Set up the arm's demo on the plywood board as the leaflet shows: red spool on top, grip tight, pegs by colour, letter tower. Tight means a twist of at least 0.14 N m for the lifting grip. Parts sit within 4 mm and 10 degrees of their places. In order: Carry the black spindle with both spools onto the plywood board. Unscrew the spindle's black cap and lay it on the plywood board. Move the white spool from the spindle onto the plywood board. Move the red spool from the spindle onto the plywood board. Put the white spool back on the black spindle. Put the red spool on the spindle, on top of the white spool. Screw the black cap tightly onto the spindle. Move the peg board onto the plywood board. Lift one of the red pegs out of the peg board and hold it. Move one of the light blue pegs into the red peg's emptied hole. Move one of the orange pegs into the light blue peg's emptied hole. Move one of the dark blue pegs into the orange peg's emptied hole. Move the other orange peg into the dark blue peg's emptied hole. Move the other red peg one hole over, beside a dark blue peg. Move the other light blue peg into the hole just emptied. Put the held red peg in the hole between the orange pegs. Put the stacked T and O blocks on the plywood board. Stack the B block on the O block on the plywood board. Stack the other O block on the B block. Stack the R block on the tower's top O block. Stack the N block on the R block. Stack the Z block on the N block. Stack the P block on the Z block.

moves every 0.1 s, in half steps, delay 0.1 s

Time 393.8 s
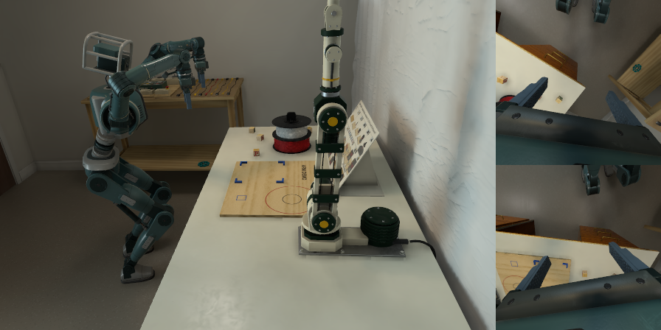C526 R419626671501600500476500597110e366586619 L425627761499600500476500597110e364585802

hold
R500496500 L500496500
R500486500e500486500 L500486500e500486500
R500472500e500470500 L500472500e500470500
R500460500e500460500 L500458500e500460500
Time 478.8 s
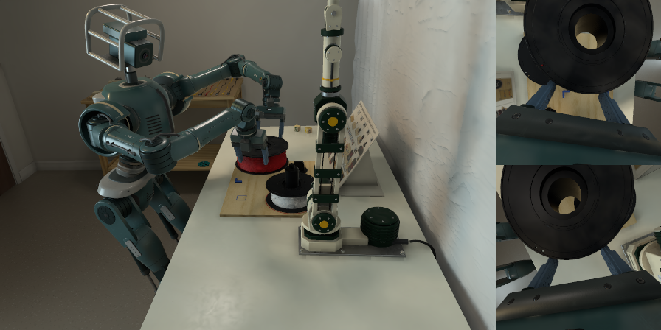C526 R497643544512594531593500464080e431604484 L514644589487594470407499537080e480585669

R568492509503512497500 L575496485496512499500
R568492511502512498500 L577496487496512499500
R564492510502514498500 L573494486498512498500
R552492511503512497500 L556494485498510498500
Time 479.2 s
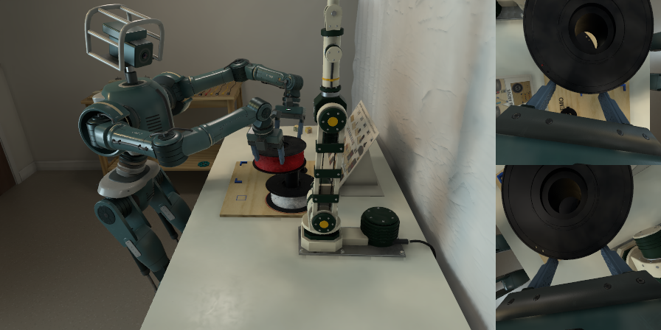C526 R510643544514595530590500457080e438603493 L529645588484594471410499543080e484590655

R539492508503508497500 L538492485496508499500
R521490510 L518492488
hold
hold
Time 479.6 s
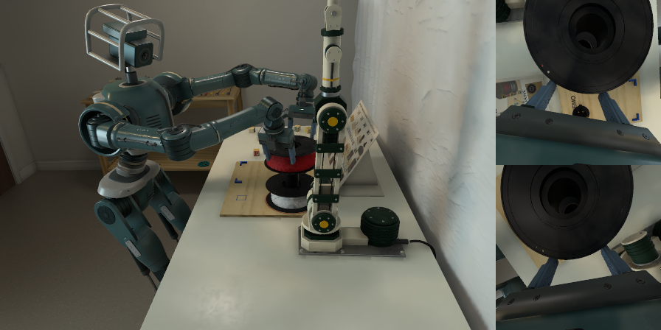C526 R516644544515595529589500454080e441603497 L537645588483594471412499547080e485592648

hold
R504490507
R504498509 L494496491
R504510509 L496510491
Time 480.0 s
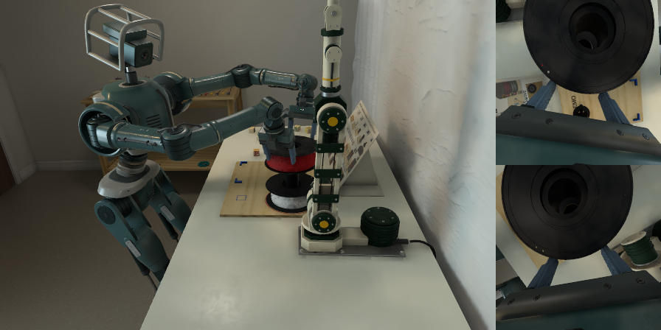C526 R516644544516594529589499454080e441603497 L538646588484594471412499547080e485592648

R504518509 L496520491
R502518510 L494520491
R502516510 L494516491
R502514510 L493516489
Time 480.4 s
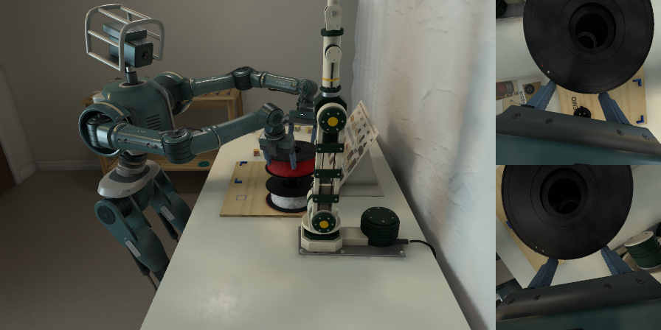C526 R517650544516594529589500454080e441606497 L538652588484594471412499547080e486595648

R502520508 L493520489
R502526510 L493528489
R502534510 L494536491
R502540510 L493542489
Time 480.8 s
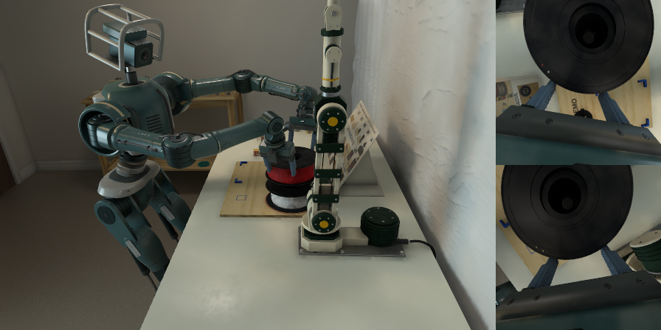C526 R516658544516594529589500454080e440610497 L538659588484594471412499547080e486599648

R502538510 L493540489
R502528510 L495528489
R502518508 L496518491
R501510506 L496512493
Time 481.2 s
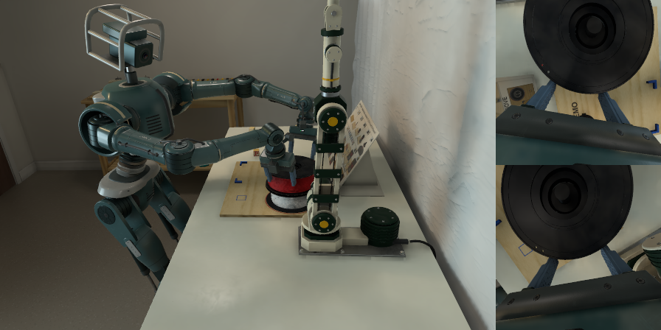C526 R516667544516594529588500453080e440614497 L538668588484594471412499547080e486603647

R498502500 L500506500
R491502490 L505506511
R490490482 L510490518
R493464485 L508464517
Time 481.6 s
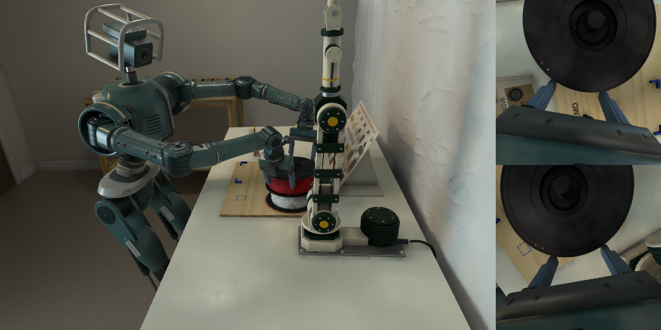C526 R515666542516594530588500453080e438614494 L539668590483594470412500547079e486604648

R496442491 L505440511e499464506
R496428491 L504426509
R496430491 L504430507
R496446493 L501448506
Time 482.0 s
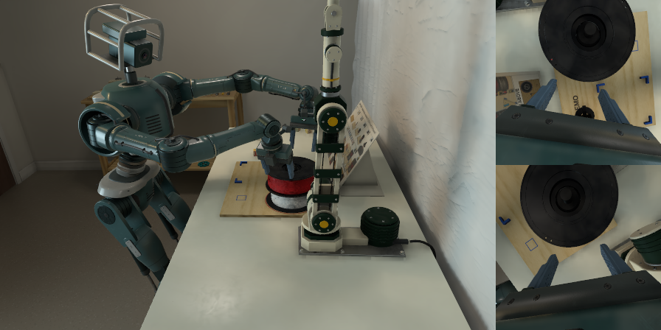C526 R514652540517594530588499453080e438608492 L540654592484594470412500547079e486596649

R499468496 L501468504
R500486498 L500486502
hold
hold
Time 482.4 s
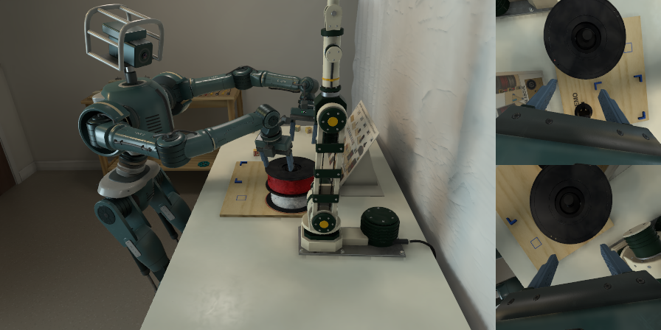C526 R514647539516594530588500453080e438605492 L540649592484594470412500547079e485594649

hold
R485500489498504502500 L501508506502488500477
R466498477497508503500 L502516516506474499500
R444494460495512505500 L502524528508456498500
R426492445492516508500 L502532536510442500500
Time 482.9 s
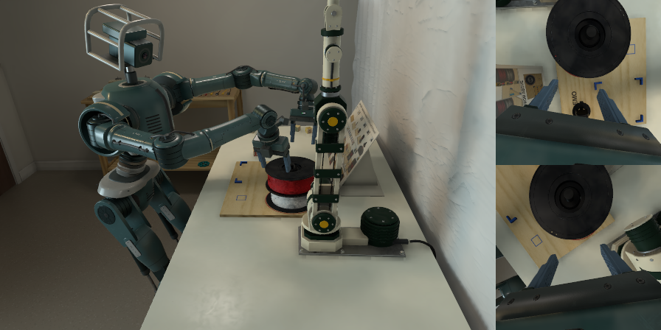C526 R509647536516595528586500449080e433605485 L540652595488595471406499535065e485594655

R411492434490520510500 L504542546513430501500
R402492430490522510500 L505544550514424499500
R398492429488522511500 L504546552514420499500e489482533
R400490428489522513500 L502546553513418501500e493488522
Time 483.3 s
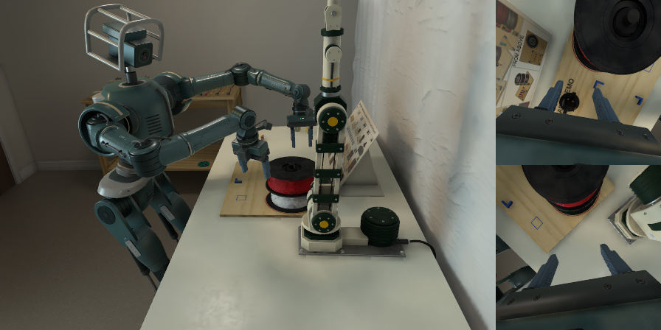C526 R486645520513598517576501435080e417603471 L541662607505598480404499473056e482591665

R400490428489522513500 L500546553512418508500e496496511
R400490428489522513500 L498546554511420512500
R398490429489522513500 L497544552509420512500
R400490430490522510500 L497542550509422512500e501524506
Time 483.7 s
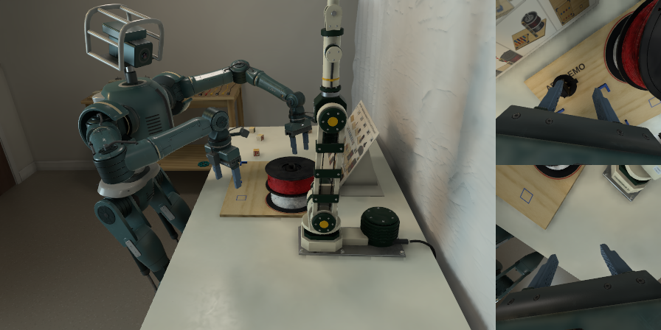C526 R463643504506600507564502423080e398601461 L540673618506600493438498422056e482592667

R412492438490520510500 L498538544509432510500
R429492449492516510500 L496532538506442509500
R451494466495510507500 L498522525505460505500
R469498480497506505500 L500514516503474503500
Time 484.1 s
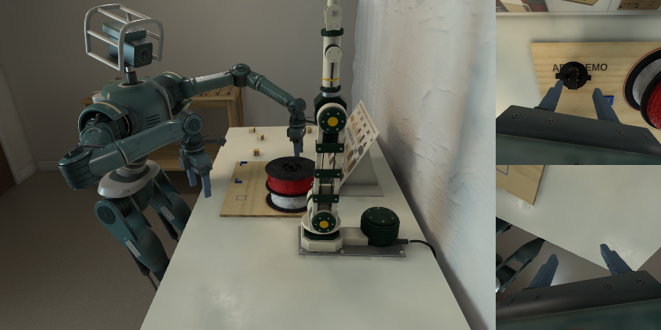C526 R447641493501600501554500416080e382601458 L540680627501600499477500403056e482596667

R486500491 L500508508
L498504502500496502500
hold
hold
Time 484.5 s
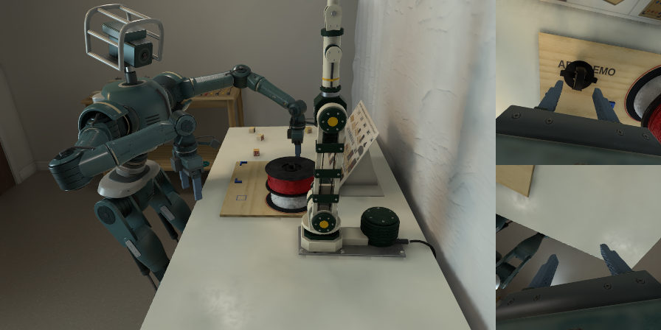C526 R446641492500600501553500415080e381601458 L540681628500600500483500402056e482596667

L502514498500502500494
L503530497
L504536499
L502534500
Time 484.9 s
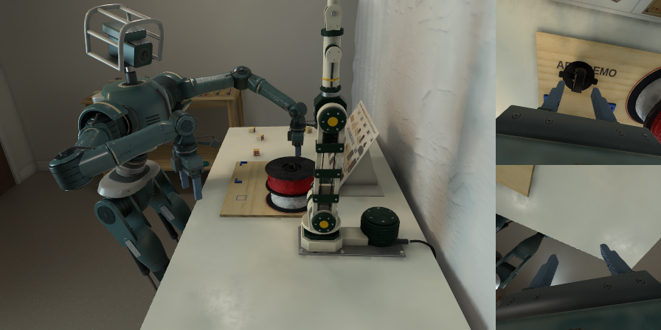C526 R446641492500600501553500415080e381601458 L540685627500600500482500402050e483600665

L500530500
L500526500
L500516500
L500506500
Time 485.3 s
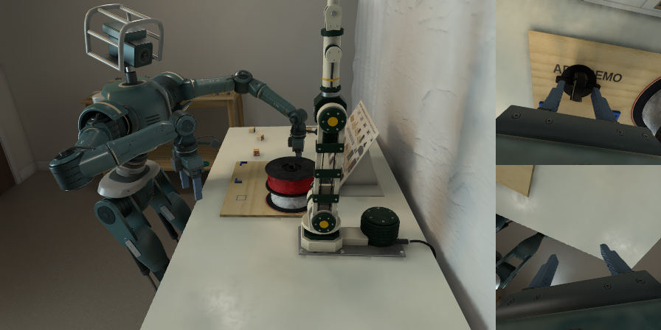C526 R446641492500600501553500415080e381601458 L540691627500600500482500402050e483603664

hold
hold
L500500500500500500460
L500500500500500500460
L500500500500500500460
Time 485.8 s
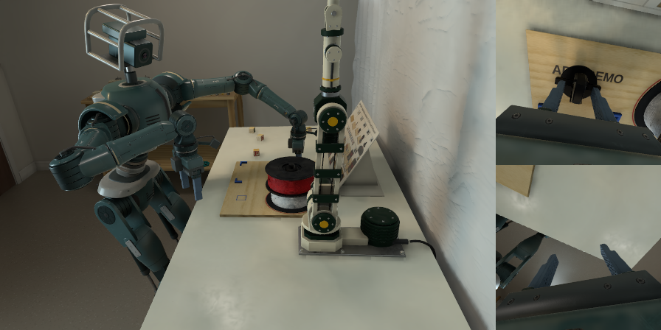C526 R446641492500600501553500415080e381601458 L540692627500600500482500402036e483603664

L500500500500500500464
hold
hold
L500496500
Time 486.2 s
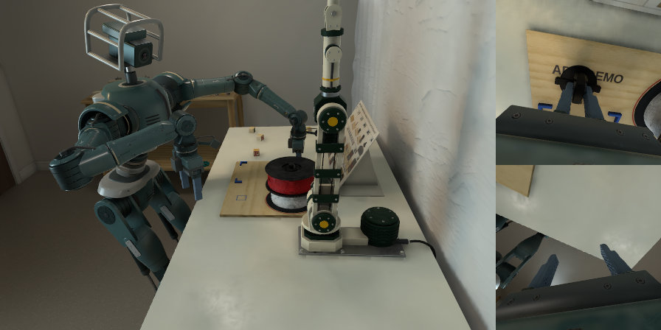C526 R446641492500600501553500415080e381601458 L540692627500600500482500402021e483603664

L500480498
L499462494500498498500
L494446481500488500500
L491434467500476500500
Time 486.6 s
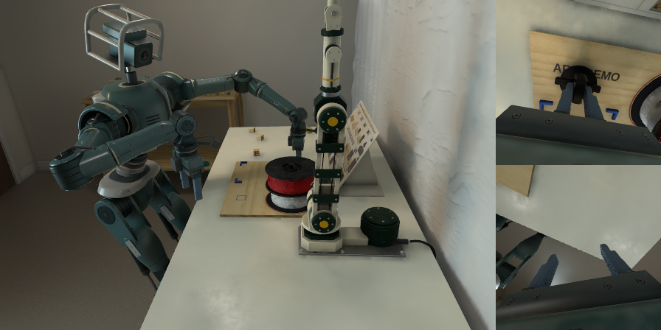C526 R446641492500600501553500415080e381601458 L540686626501600500484500401021e483598665

L489422451500466500500
L485412442500458500500
L483408436500456502500e497444468
L483406436500458502500
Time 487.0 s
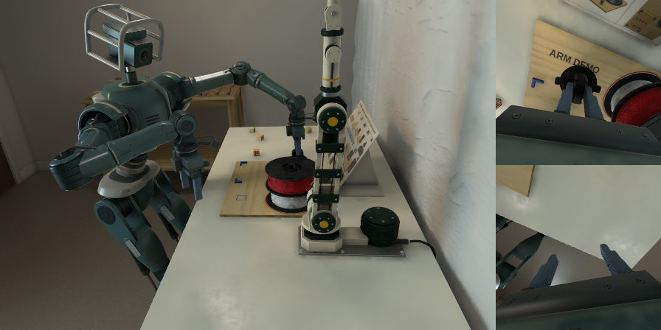C526 R446641492500600501553500415080e381601458 L537668615501600500511500401021e483588661

L483410436500458500500
L483416432498456500500
L482432420498452500500
L479452408500450500500
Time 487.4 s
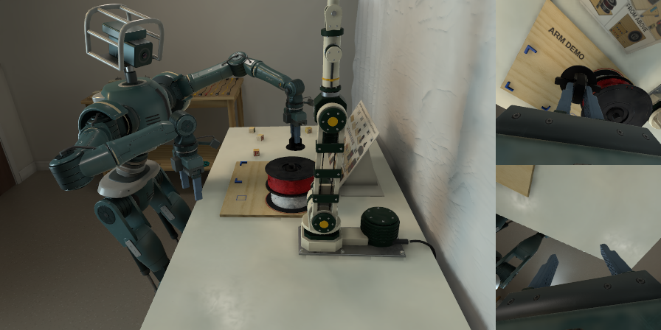C526 R446641492500600501553500415080e381601458 L534648600501600500543500410021e482578651

L476480397500452500500
L476504393500454500500
L477518399498458500500
L480522414498464500500
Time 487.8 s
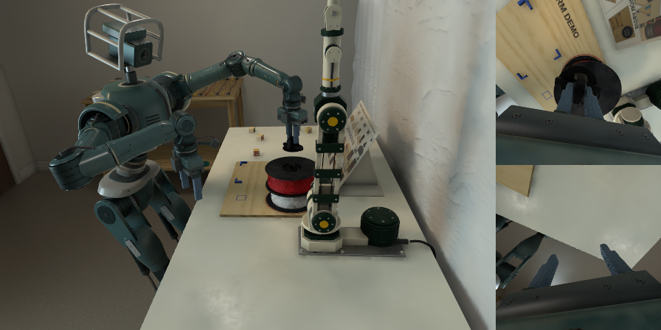C526 R446641492500600501553500415080e381601458 L528646577500600501573500431021e481579633

R500498500 L487526443500476498500
L493528471500488498500
R500500500 L498518490
hold
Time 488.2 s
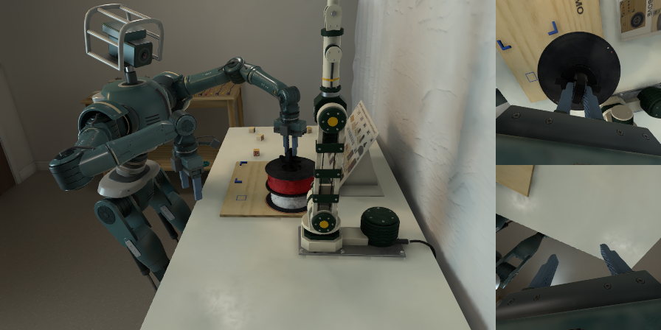C526 R446641492500600501553500415080e381601458 L526651566501600500583500444021e481582625

L500500500
hold
hold
L502508500
L504514501
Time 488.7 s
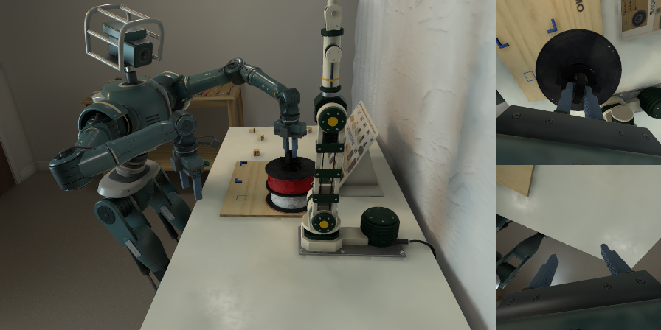C526 R446641492500600501553500415080e381601458 L526652566501600500582499443021e481582625

L504516501
L502514500
L500514500
L500512500
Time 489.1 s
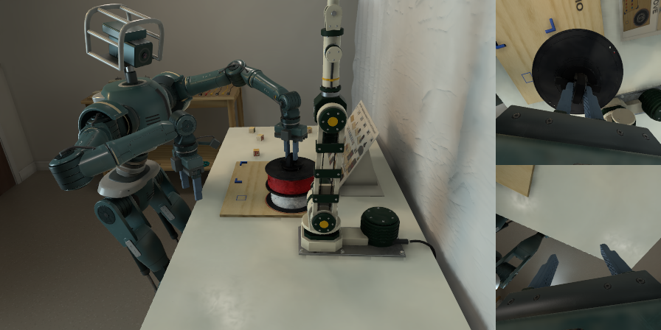C526 R446641492500600501553500415080e381601458 L527655566501600500582500443021e481584625

hold
L500510500
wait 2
L500508500500516500500
L500508500500536500500
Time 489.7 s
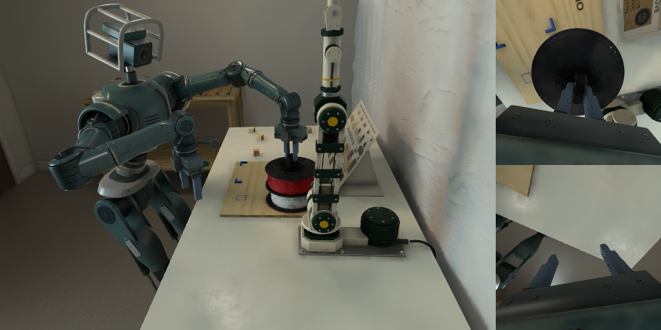C526 R446641492500600501553500415080e381601458 L526655566500600500580500440021e481584625

L500508500500558500500e500502502
L500508500500574500500
L500508500502588500500
L500508500502596500500
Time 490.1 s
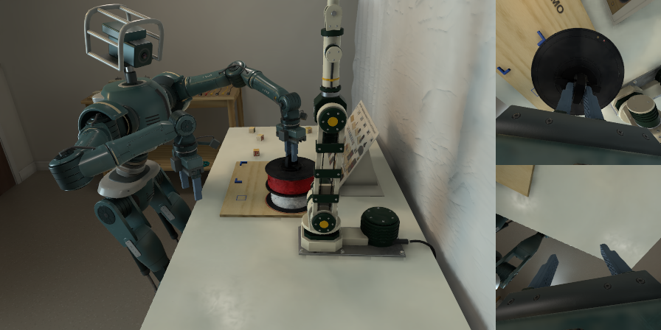C526 R446641492500600501553500415080e381601458 L526655566500600500546500411021e482585625

L500508502502600500500
L500508502502600500500
L500508502502600500500
L500508502502600500500
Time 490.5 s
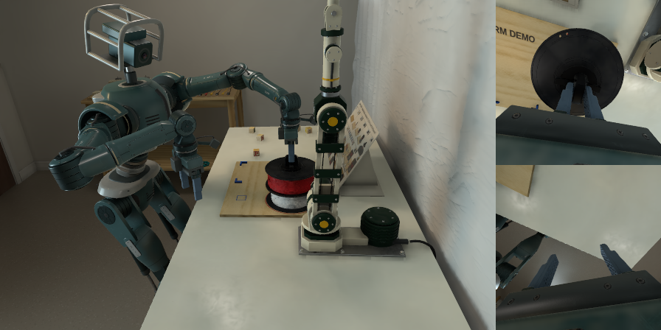C526 R446641492500600501553500415080e381601458 L526655566500600500473500404021e483588626

L500508502502600500500
L500508502502600500500
L501508504502600500500
L501508504502602500500e502504500
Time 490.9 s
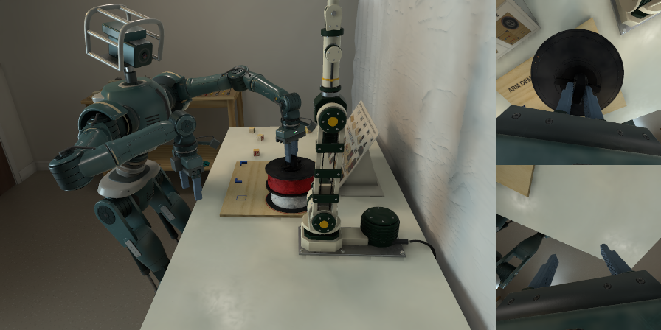C526 R446641492500600501553500415080e381601458 L526655566500600499410499457021e483590627

L500508502503602497500
L500508502503600497500
L503508503502600500500
L503508503502600500500
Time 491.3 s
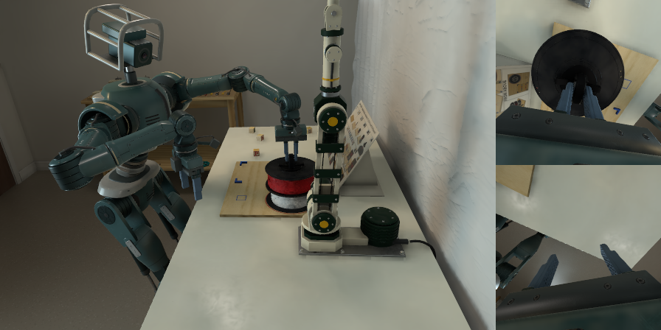C526 R446641492500600501553500415080e381601458 L526655566499600499403500523021e483591627

L500508502502600498500
L502508502502602498500
L502508502502602498500
L502508502502602498500
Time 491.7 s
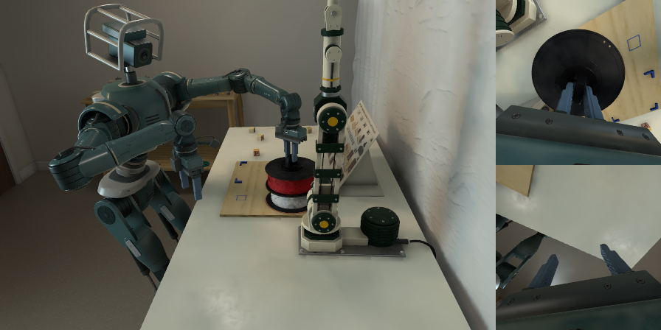C526 R446641492500600501553500415080e381601458 L526656566499600500445500584021e484593628

L502508502502600498500
L502508502502600498500
L502508502502596498500
L502508502500592498500e501500504
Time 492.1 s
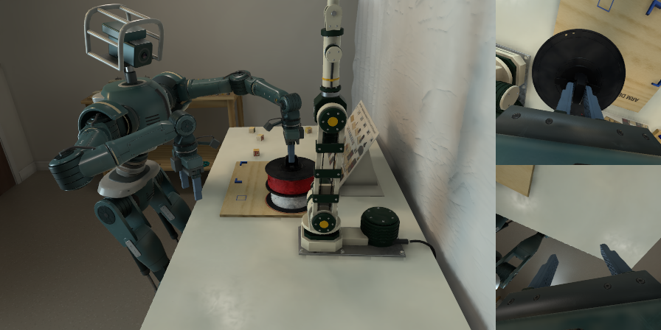C526 R446641492500600501553500415080e381601458 L526656566499600500517500599021e484594628

L502508502500578498500
L502508500500560498500
L502508500500540498500
L502508500500524498500
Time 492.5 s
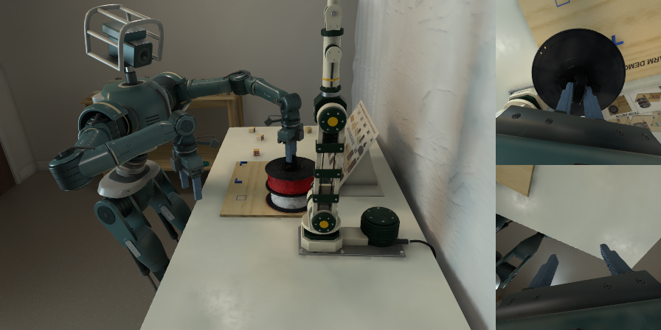C526 R446641492500600501553500415080e381601458 L526656566499600500566500575021e484594628

L502508500500512498500
hold
L502508500500502498500
hold
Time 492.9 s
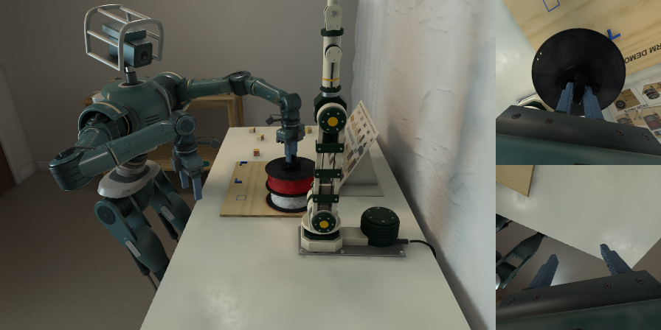C526 R446641492500600501553500415080e381601458 L526656566499600500570500571021e484594628

L502508500500500498540
L502506500500500498540
L502500500500500498537
L500494500
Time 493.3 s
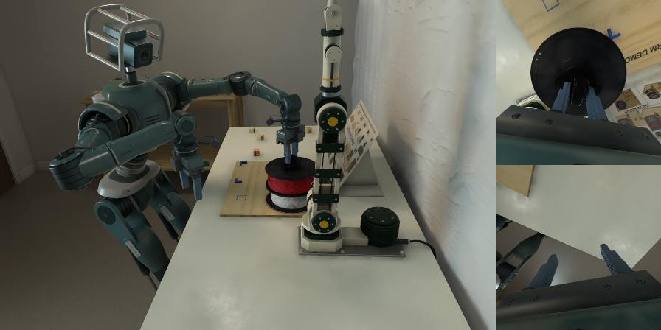C526 R446641492500600501553501415080e381601458 L526656566500600501570500571043e484595628

L500494500500498500500
L502496500500488500500
L500498500498472500500
L500500500498452498500
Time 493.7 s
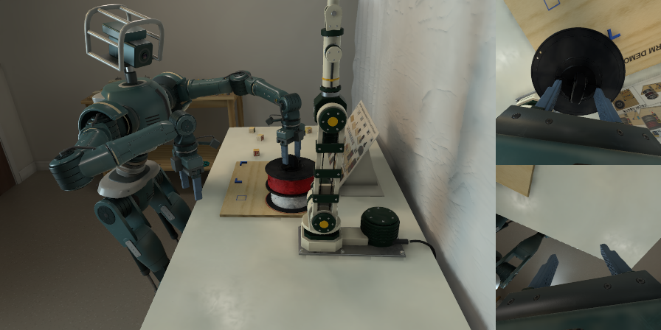C526 R446641492500600501553500415080e381601458 L527656566500600500565500576062e484594628

L500500500500434498500
L500500500500418500500
L500500500498404500500
L500500500498398500500
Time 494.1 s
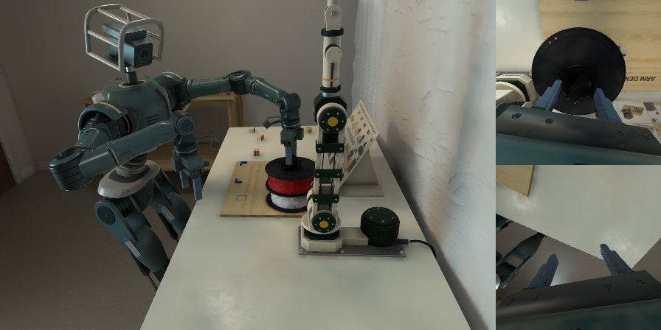C526 R446641492500600501553500415080e381601458 L526656566500600500506500600062e484593628

L500500500500398500500
L500500500500396500500e497490497
L500500500498396500500
L500500500498396500500
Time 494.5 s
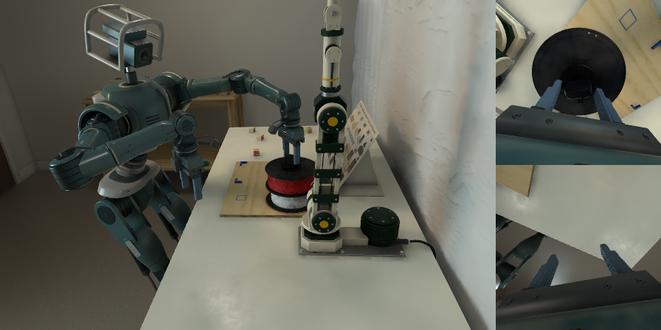C526 R446641492500600501553500415080e381601458 L526655566500600500433500574062e484592628

L500500500498398500500
L500500500500396500500
L500500500500396500500
L500500500498398500500e497486497
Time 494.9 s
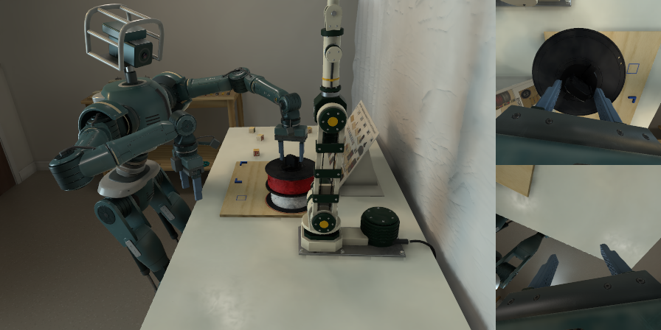C526 R446641492500600501553500415080e381601458 L527656566500600501401500515062e483591627

L500500500498396500500
L500500500500396500500
L500500500500396500500
L500500500500398498500
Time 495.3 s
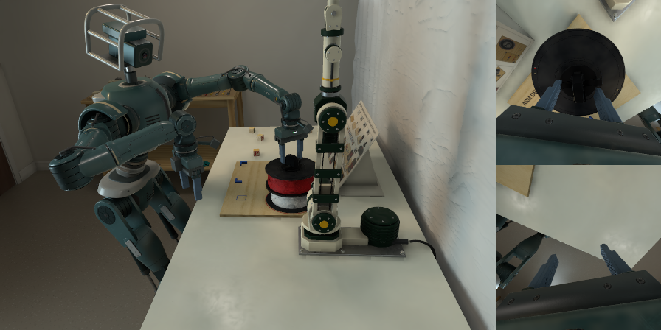C526 R446641492500600501553501415080e381601458 L527656566500600500420500439062e483589626

L500500500500398498500
L500500500498396500500
L500500500498396500500
L500500500500396500500
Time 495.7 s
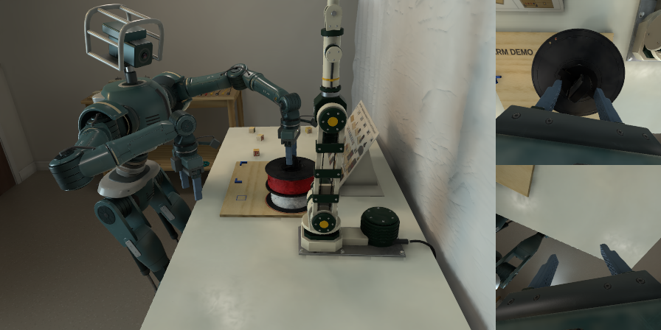C526 R446641492500600501553500415080e381601458 L527656566500600500487500401062e482587626

L500500500500396500500
L500500500498396500500e494484493
L500500500498398500500
L498500500500396500500
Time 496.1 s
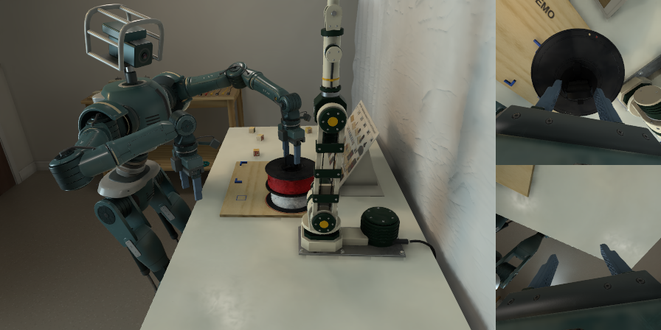C526 R446641492500600501553501415080e381601458 L527656566500600500561500421062e481584625

L500500500500396500500
L500500500500398500500e500502500
L500500500498404500500
L500502500498418500500
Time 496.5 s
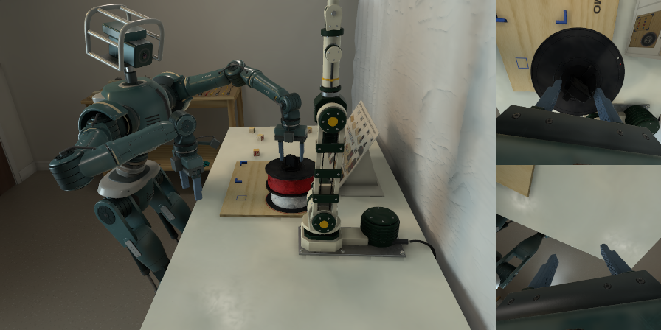C526 R446641492500600501553500415080e381601458 L526656566500600500600500496062e481584624

L500500500500434500500
L500498500500454500500
L500500500500472500500
L500500500500488500500
